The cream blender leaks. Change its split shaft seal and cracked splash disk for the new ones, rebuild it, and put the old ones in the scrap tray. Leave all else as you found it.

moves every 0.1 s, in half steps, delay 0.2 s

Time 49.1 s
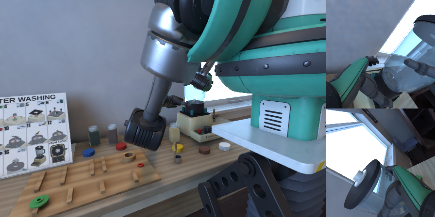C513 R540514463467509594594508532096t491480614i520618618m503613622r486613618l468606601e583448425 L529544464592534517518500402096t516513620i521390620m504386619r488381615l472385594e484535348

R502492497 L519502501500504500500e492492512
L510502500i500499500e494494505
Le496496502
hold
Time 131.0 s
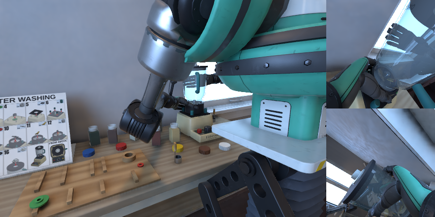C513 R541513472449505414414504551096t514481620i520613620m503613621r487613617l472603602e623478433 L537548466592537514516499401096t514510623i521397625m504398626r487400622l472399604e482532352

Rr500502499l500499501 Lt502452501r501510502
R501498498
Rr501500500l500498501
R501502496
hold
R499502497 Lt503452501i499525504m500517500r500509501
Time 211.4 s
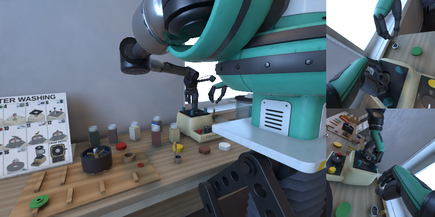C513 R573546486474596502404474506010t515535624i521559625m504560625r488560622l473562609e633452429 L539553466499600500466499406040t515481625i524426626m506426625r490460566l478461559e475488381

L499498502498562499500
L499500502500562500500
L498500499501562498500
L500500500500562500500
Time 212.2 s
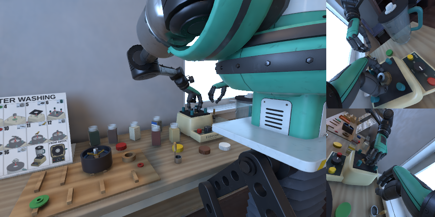C513 R573546486474596502404474506010t515535624i521559625m504560625r488560622l473562609e633452429 L538554466500600499407499463040t515481625i524426626m506426625r490460566l478461559e484493384

L498500499500512500500
hold
hold
hold
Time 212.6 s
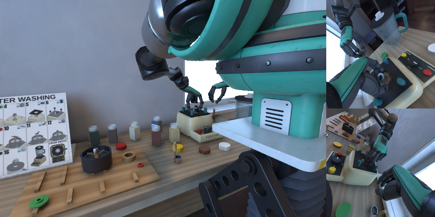C513 R573546486474596502404474506010t515535624i521559625m504560625r488560622l473562609e633452429 L538554466500600499403500475040t515481625i524426626m506426625r490460566l478461559e488493385

Lt500495500i500505500m500504500
Lt500494500i500506500
Lt500494499i500506499m500505500
Lt500495500i500506500m500505500
Lt500496500i500505500m500505500
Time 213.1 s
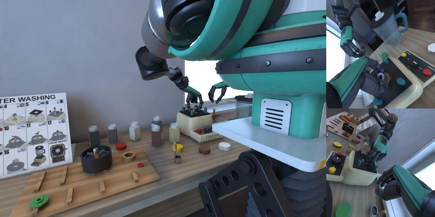C513 R573546486474596502404474506010t515535624i521559625m504560625r488560622l473562609e633452429 L538554466500600499403500475031t515476625i524431626m506429625r490460566l478461559e488493385

Lt500496500i500502500m500505500
L500500500500498500500t500498499i499502499m500501499
L500500500500492500500t501489497i499506498m500504498r500500498l501500499
L500500500500482500500t502480494i498510497m500508497r500500497l501500497
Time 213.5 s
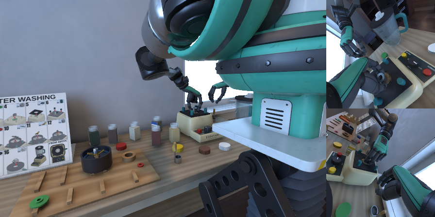C513 R573546486474596502404474506010t515535624i521559625m504560625r488560622l473562609e633452429 L538554466500600499403500474025t515474625i524434626m506434625r490460566l478461559e488493385

L500498500500468500500t502477493i498512497m500510497r500500497
L500498500500458500500r500500497l501500497e454494485
L500498500500452500500r500500497e453486487
L500498500502448501500i498512496m500510496r500500497l500500498
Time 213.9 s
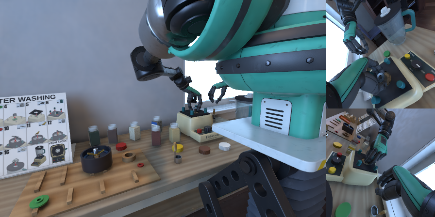C513 R573546486474596502404474506010t515535624i521559625m504560625r488560622l473562609e633452429 L538554466500600499410499456022t515472624i524435626m506434625r490460562l479461556e482493383

L500498500502446501500r500500497l500500498
L500498500500448500500
L500498500500448500500r500499497l500499498
L499498502500446500500
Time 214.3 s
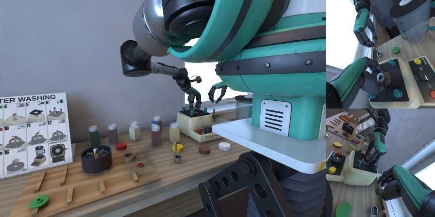C513 R573546486474596502404474506010t515535624i521559625m504560625r488560622l473562609e633453428 L539554466500600499432499427022t515472624i524436625m506434625r490460559l479461553e475490381

L499498502500446500500
L499498502500446500500
L500498500500448500500r499499499l500499499
L500498500500448500500e514496507
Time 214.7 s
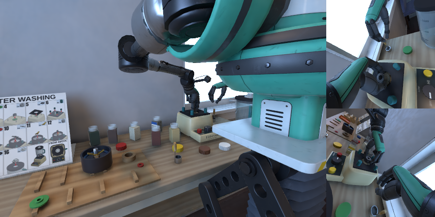C513 R573546486474596502404474506010t515535624i521559625m504560625r488560622l473562609e633453429 L539554466500600499463499407022t515472624i524436625m506435625r490459557l479460552e474487381

L498498499500446500500e519496511
L498496499500446500500r500498499l500499500
L500498500500446500500
L500496500499448502500
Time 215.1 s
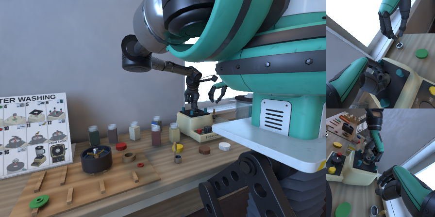C513 R573546486474596502404474506010t515535624i521559625m504560625r488560622l473562609e633453429 L539554466501600499504499400022t515472624i524435625m506435625r490457556l478458551e478487383

L498496499501448503500
L498496499501448503500
L498496499500448500500e543500515
L498496499500448500500e547504513
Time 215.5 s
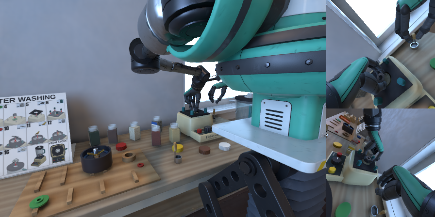C513 R573546486474596502404474506010t515535624i521559625m504560625r488560622l473562609e633452429 L539553466500600500535500406022t515472624i524436625m506435625r490457556l478458551e485489386

L498494499500448500500e550518508
L498496499499448502500e554522506
L498496499499450502500
L499496497501454503500
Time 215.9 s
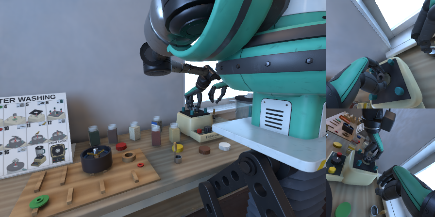C513 R573546486474596502404474506010t515535624i521559625m504560625r488560622l473562609e633452429 L539553466501600499566499425022t515472624i524436625m506435625r490457556l478458551e495492388

L499496497502466501500
L499496497500480500500
L499496497500490500500
hold
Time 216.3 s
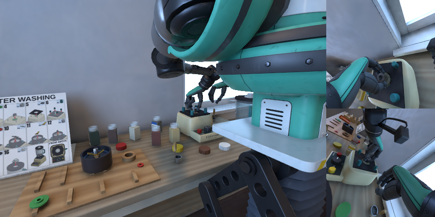C513 R573546486474596502404474506010t515535624i521559625m504560625r488560622l473562609e633452429 L539553466500600499583500445022t515472624i524436625m506435625r490457556l478458551e503493389

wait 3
L499498497500500500500
hold
hold
Lt502477492i499511497
Lt501483495i499508498m500507497
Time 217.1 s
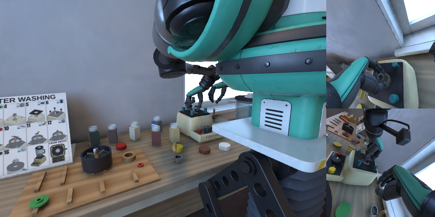C513 R573546486474596502404474506010t515535624i521559625m504560625r488560622l473562609e633452429 L539553466500600500584500446022t516472624i524435626m506434625r490457556l478458551e504493389

Lt500494498i499503499m500502499
Lt500501500i499500500m500499500
Lt500501500i499499500
Lt500502500i500499500m500499500
Lt500502500i500498500m500498500
Lt500505500i500494500m500495500r500501501l500501501
Lt500506500i500492499m500494500r500501502l500500503
Li500495500r500502506l500501504
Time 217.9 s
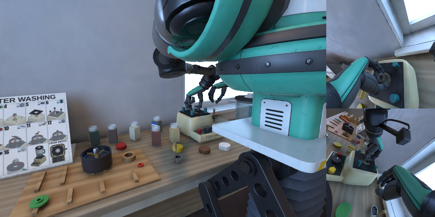C513 R573546486474596502404474506010t515535624i521559625m504560625r488560622l473562609e633452429 L539553466500600500584500446031t515476624i524431626m506431625r490457556l478458551e504493389

Li500498500r500501504l501503504
L500500500500502500500m500499500r500501507l501502505
L500498500500510500500r500501505
L499496502500520500500r500501503
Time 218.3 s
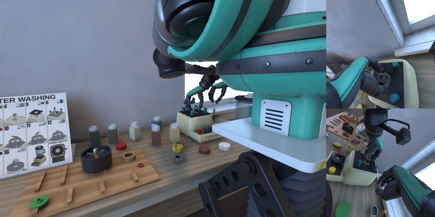C513 R573546486474596502404474506010t515535624i521559625m504560625r488560622l473562609e633452429 L539553466500600500584500446040t515481624i524426626m506426625r490459562l478461557e504493389

L499496502500534500500r500500501l500500501
L498500499500548500500
L498500499500558500500
L498500499499562497500
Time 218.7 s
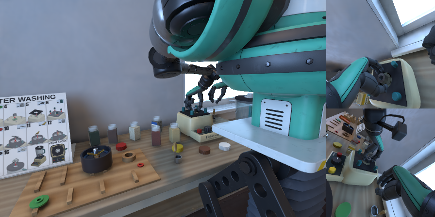C513 R573546486474596502404474506010t515535624i521559625m504560625r488560622l473562609e633452429 L539553466499600499570500428040t515481624i524426626m506426625r490460566l478461559e497493388

L500500500499562497500e440490485
L500500500501562498500e444488486
L500500500500562500500
L498500499500562500500
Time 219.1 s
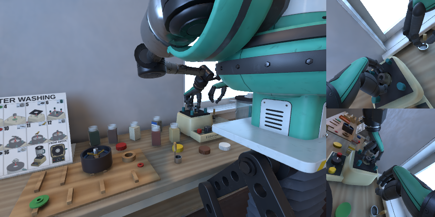C513 R573546486474596502404474506010t515535624i521559625m504560625r488560622l473562609e633452429 L539553466500600500533500406040t515481624i524426626m506426625r490460566l478461559e485491385

L498498499499562497500
L498500499499562497500
L500500500499562497500
L500500500500562500500e481490492
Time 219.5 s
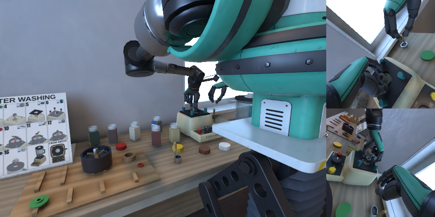C513 R573546486474596502404474506010t515535624i521559625m504560625r488560622l473562609e633452429 L539553466500600499490499401040t515481624i524426626m506426625r490460566l478461559e477491382

L500498500501562498500e488490496
L498500499499562497500
L498500499498562499500
L500500500498562499500
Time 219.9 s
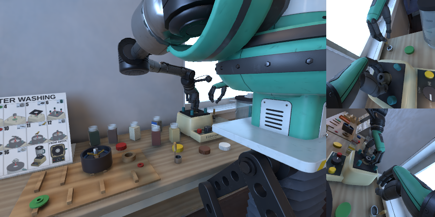C513 R573546486474596502404474506010t515535624i521559625m504560625r488560622l473562609e633452429 L538553466500600499449499414040t515481624i524426626m506426625r490460566l478461559e474489380

L500500500500564500500
L500500500500562500500
L501500498500562500500
L500500500500556500500
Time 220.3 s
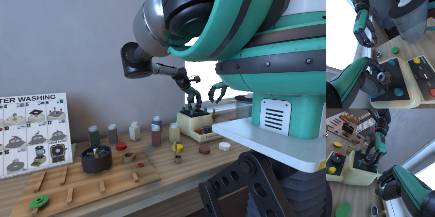C513 R573546486474596502404474506010t515535624i521559625m504560625r488560622l473562609e633452429 L538553466499600499414499448040t515481624i524426626m506426625r490460566l478461559e479493382

L500500500501544498500
L501500498501530498500
hold
L498500499
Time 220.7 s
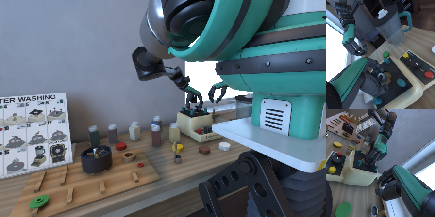C513 R573546486474596502404474506010t515535624i521559625m504560625r488560622l473562609e633452429 L538554466500600500403500474040t515481624i524426626m506426625r490460566l478461559e487494385

L498500499499500502500
hold
hold
Lt500495500i500505500m500505500
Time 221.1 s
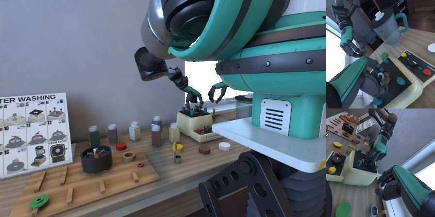C513 R573546486474596502404474506010t515535624i521559625m504560625r488560622l473562609e633452429 L538554465500600499403500475040t515481624i524426626m506426625r490460566l478461559e488494385

hold
Lt500495500i500506500m500505500
Lt499496500i500506500m500505500
Lt499496500i500506500m500505500
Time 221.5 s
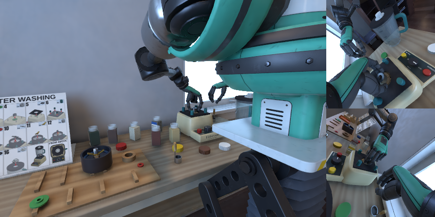C513 R573546486474596502404474506010t515535624i521559625m504560625r488560622l473562609e633452429 L538554465500600499403499474031t516476624i524431626m506431625r490460566l478461559e488494385

Lt500496500i500506500m500500499
Lt501500500i500502500m500501500
Lt501492498i499505498m500505498r500500499
Lt501485495i498508497m500509497r500500497l501500497
Lt501484496i498509497
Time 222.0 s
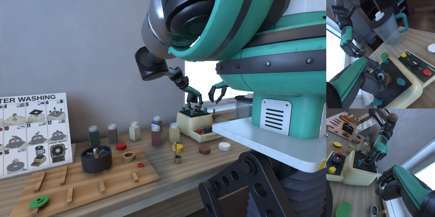C513 R573546486474596502404474506010t515535624i521559625m504560625r488560622l473562609e633452429 L538554465500600499403499474025t515474624i524435626m506433625r490460565l478461559e488494385

L497498501500496500500r500500497
L497498501500490500500t500486496m499508497r500500497l501499498
L497500501500480500500t500485495m499509497l501499498
L497500501500466500500t501483495i498510497m499510497r500500497l500500498
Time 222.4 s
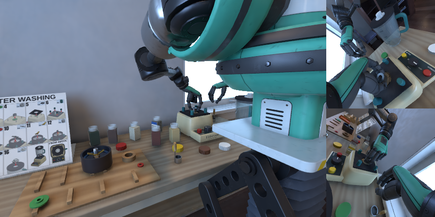C513 R574546486474596502404474506010t515535624i521559625m504560625r488560622l473562609e633452429 L538554465500600499404499472023t515472624i524435625m506433625r490460562l479461556e487494385

L497498501502454501500t502481494i498511496m500511496l500500498e453492484
L499498502502448501500t502480494i498512496m500512496r500499497l500500498e454486485
L499498502501446498500l500499498e460482487
L497496501501446498500
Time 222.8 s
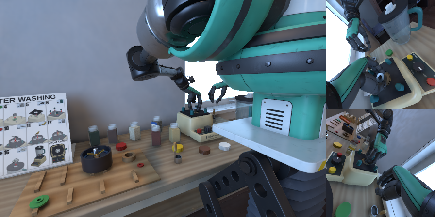C513 R573546486474596502404474506010t515535624i521559625m504560625r488560622l473562609e633452429 L539554465499600499416499446022t515472624i524435625m506433625r490460558l479460553e479493382

L497496501500446500500r499499499l500499499
L498496503500446500500
L496496502502446501500
L497496501502448501500r500499499l500499499
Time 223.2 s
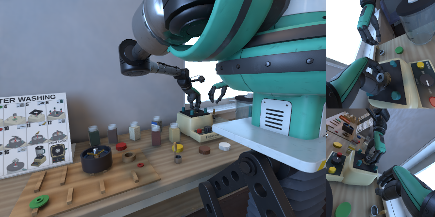C513 R574546486474596502404474506010t515535624i521559625m504560625r488560622l473562609e633452429 L539554465500600499441499419022t515472624i524436625m506434625r490458557l478459551e474489381

L497496501502448501500
L497496501500446500500
L497496501499446502500e515496510
L497496501499448502500e521496512
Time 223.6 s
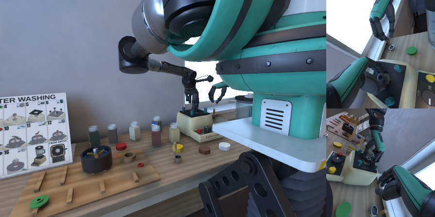C513 R574546486474596502404474506010t515535624i521559625m504560625r488560622l473562609e633452429 L539553466501600500474500403022t515472624i524436625m506434625r490458556l478458551e475489381

L497496501501448503500e525498513
L497494501502446501500
L497496501500446500500
L496496499500448500500
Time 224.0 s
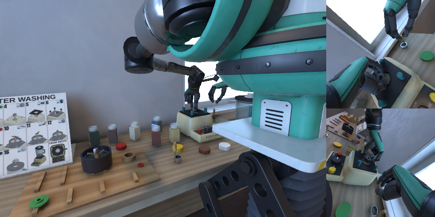C513 R574546486474596502404474506010t515535624i521559625m504560625r488560622l473562609e633452429 L539553466500600500516500401022t516472624i524436625m506434625r490458556l478458551e480489384

L497496498499448502500
L498496499499448502500t500479493m500510496r500499500
L498496499499446502500
L498496499501446503500e552516509
